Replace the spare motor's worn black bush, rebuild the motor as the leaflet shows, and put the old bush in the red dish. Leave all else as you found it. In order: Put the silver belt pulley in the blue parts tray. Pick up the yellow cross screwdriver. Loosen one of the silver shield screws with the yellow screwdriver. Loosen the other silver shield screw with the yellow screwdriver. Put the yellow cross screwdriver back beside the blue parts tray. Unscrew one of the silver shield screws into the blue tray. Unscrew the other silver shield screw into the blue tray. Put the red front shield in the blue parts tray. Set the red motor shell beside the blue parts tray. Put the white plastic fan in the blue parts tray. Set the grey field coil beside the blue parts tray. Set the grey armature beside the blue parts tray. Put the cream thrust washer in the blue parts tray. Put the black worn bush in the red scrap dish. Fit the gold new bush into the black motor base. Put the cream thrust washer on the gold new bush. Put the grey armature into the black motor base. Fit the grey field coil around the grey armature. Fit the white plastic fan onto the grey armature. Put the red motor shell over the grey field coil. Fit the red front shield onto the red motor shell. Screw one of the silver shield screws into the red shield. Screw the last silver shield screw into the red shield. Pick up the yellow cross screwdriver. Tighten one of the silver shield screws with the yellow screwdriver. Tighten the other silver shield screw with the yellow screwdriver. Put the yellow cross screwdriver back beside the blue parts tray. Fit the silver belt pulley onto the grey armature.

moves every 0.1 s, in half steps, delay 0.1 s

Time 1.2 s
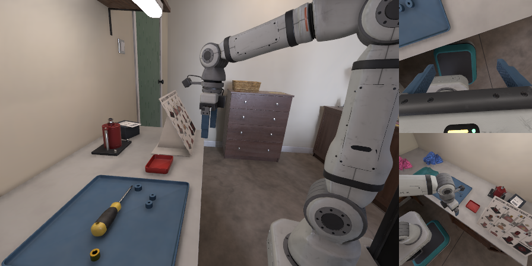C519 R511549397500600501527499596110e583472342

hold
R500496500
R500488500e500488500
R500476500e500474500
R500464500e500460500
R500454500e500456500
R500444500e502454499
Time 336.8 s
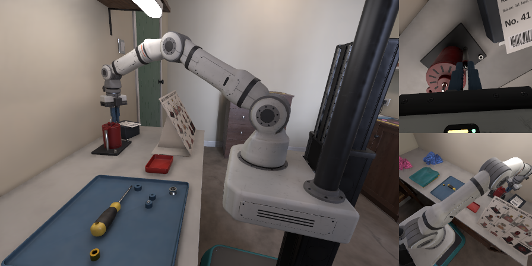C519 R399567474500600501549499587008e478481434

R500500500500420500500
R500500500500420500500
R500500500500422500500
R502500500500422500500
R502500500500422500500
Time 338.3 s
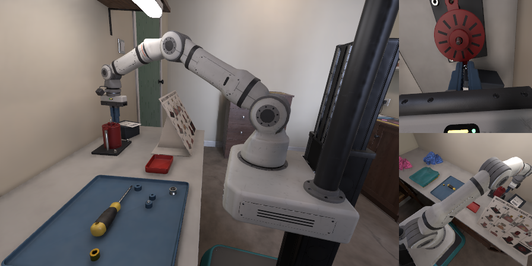C519 R398567474500600500400500500008e478481434

R502498500500422500500
R502498500500434500500
R500500500500462500500
R500500500
R500500500500498500500
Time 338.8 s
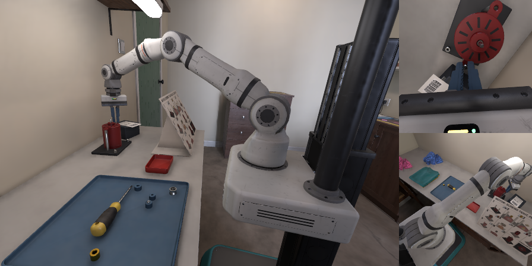C519 R398567474500600500413500451008e478481434

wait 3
R500498500
R500496500
hold
hold
R500498500
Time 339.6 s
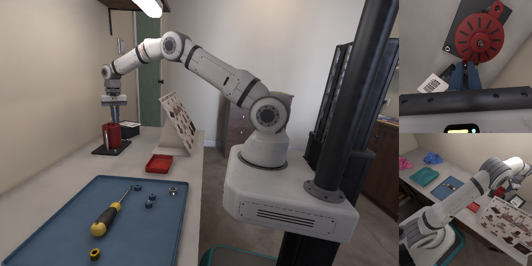C519 R398566474500600500413500451008e478480433

hold
R500496500
hold
R502496500
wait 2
R500498500
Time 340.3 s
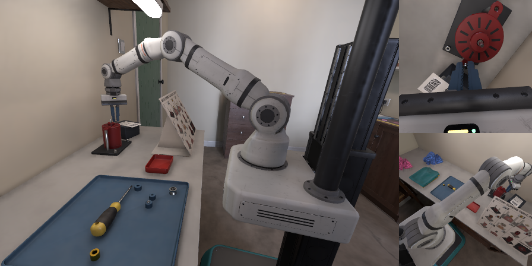C519 R398565474500600500413500451008e478480433

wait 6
R502492500
R502484498
R502478498
R500476500
R500466502
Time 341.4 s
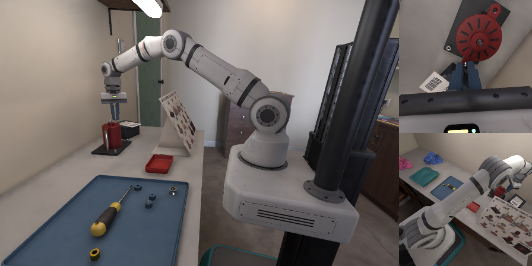C519 R398562474500600500413500451008e479479433

R502458500
R511458480500502500500
R523466457500506500500
R535480435500508500500
R544494423500510500500
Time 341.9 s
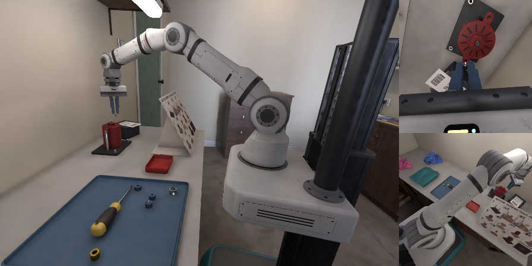C519 R401554469500600500412500453008e484468428

R546504417500510500500
R548506416500512500500
R550506416500512500500
R552504416500512498500
R550504416498510498500
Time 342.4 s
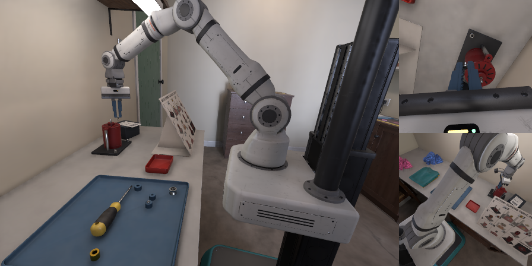C519 R413555448499600500407499462008e493454417

R546506415498510500500
R545508419500510500500
R545510419500510500500
R547514421500510498500
R549520420498510498500
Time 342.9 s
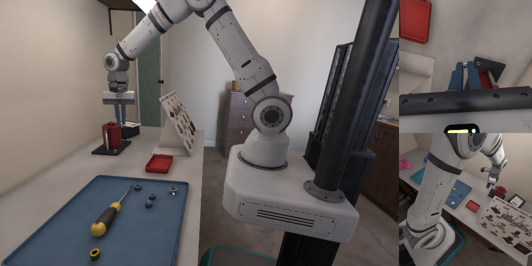C519 R425557427499600500404499471008e501445407

R553526422500508500500
R556528425500508500500
R558528427500508500500
R557526429498508500500
R557526429498508500500
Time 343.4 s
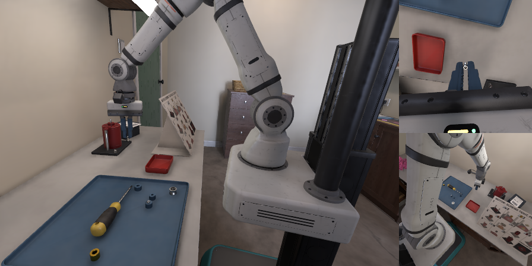C519 R439564408499600500402499478008e508440398

R557528429500508498500
R555530430500508498500
R553532430500508500500
R555532430498508500500
R554530428498508500500
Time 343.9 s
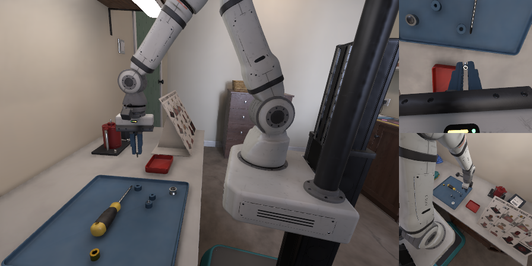C519 R453571390499600500401499485008e511438391

R551526432500506500500
R546522437500506500500
R541522446500506498500
R537522455498506498500
R527524467
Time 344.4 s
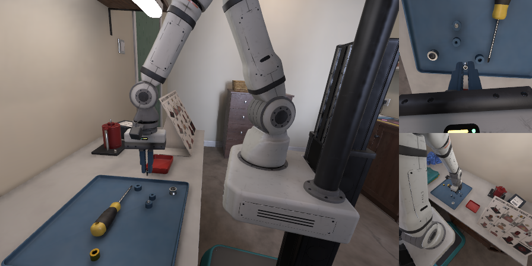C519 R465578374500600501400500491008e512439383

R516526477
R506530487
R501532494500502500500
R502526500
R502520500
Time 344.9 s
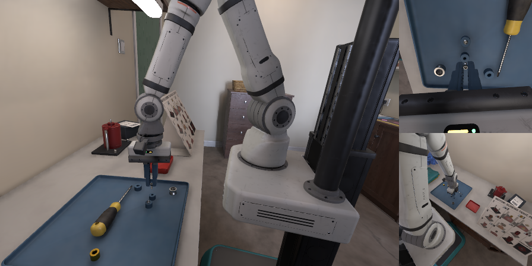C519 R468585370500600500400500493008e507442380

R500512502
hold
hold
hold
hold
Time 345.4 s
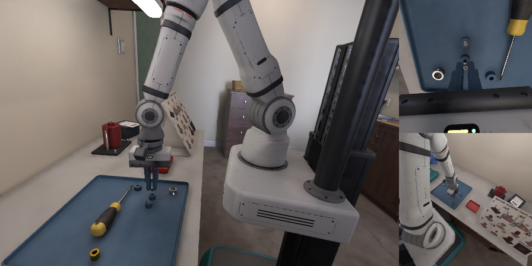C519 R468587370500600500400500493008e505443379

R502502498
R504504497
R504506497
R502506498
R500506500
R500508500
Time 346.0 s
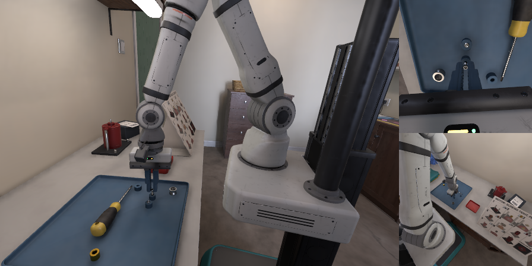C519 R469588370500600500400500493008e504444379

R500508500
R500508500
R500506500
R500506500
R500506500
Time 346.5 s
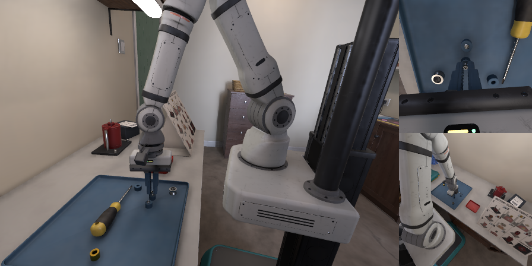C519 R469590370500600500400500493008e502445378

R500506500
R502506500
R502506500
R502506500
R500506500
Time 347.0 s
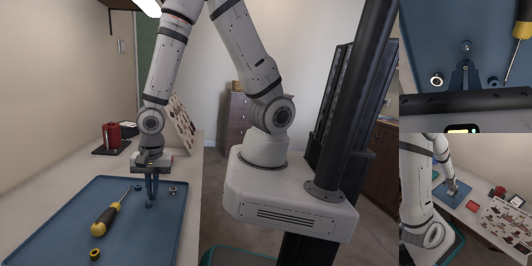C519 R469592370500600500400500493008e501446378

R500500500
hold
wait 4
R500500500500500500512
hold
hold
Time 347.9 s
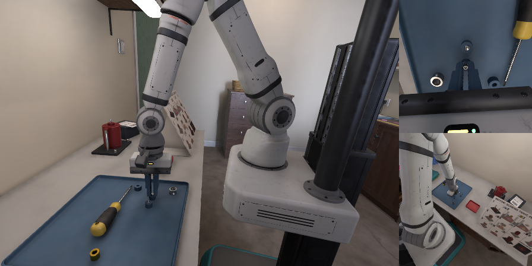C519 R469592370500600500400500493008e501446378

hold
hold
hold
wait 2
R500488500500500500526
R500474500
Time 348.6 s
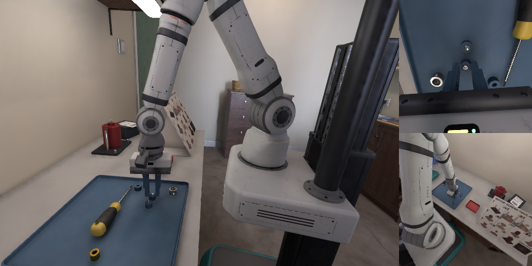C519 R469591370500600500400500493020e502445378

R502458502
R499448504
R485442521500502500500
R468444538500506500500
R453454555500510500500
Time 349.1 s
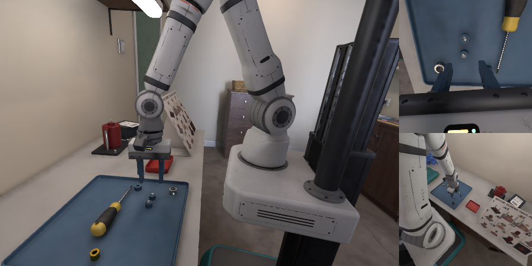C519 R466579373499600500400499495046e511439383

R444464563500512500500
R440466565500514500500
R440464565500514500500
R442464565502512500500
R443466567502512500500
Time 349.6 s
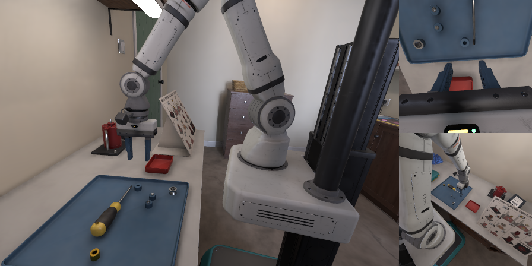C519 R451569390500600499400500506046e511438392

R443468569502512500500
R441468569500514500500
R439470569500514500500
R439470569500512502500
R443470571502512502500
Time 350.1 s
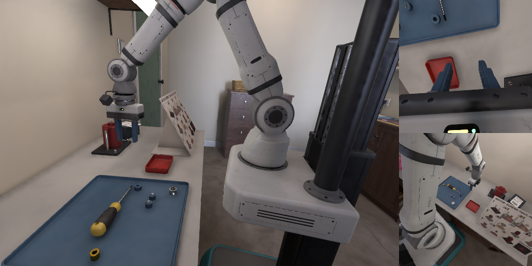C519 R436561407500600499401500517046e506441399

R446470572502512500500
R448476574500512500500
R446482576500512500500
R447484578500512502500
R447486578502510502500
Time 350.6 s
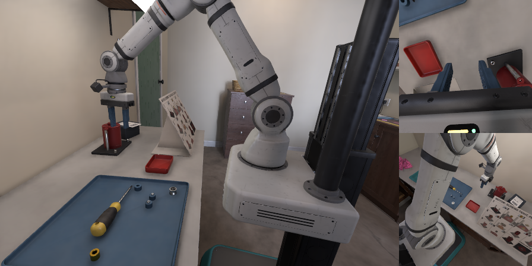C519 R423555426500600500404500527046e499447407

R449490580500510500500
R451490580500510500500
R451490580500512500500
R453488577502510500500
R456490573502510500500
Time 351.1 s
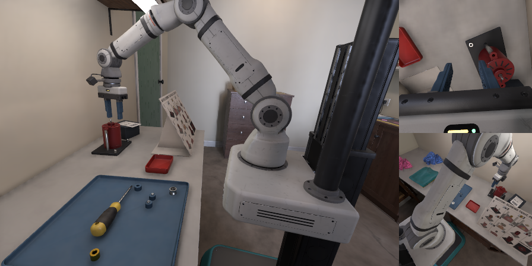C519 R410553446500600500407500536046e490457417

R459490568500510502500
R463492557500508502500
R468496548500506502500
R474506535500504500500
R480514526500504500500
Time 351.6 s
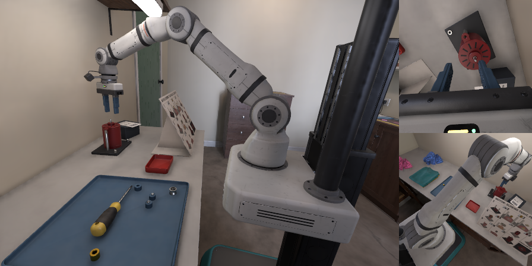C519 R401552460500600500409500542046e483467425

R484524515
R485528507
R490526502
R492518501
R498510500
